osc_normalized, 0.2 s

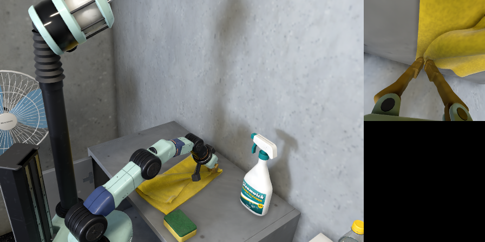R 373 440 31, 33 51 -79, -84 55 0, 3. Camera 365 -579 797, -10 87 -49, 99 15 5

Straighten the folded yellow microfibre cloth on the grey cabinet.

[0.001, 0.000, -0.009, 0.000, 0.000, 0.000, 0.91]
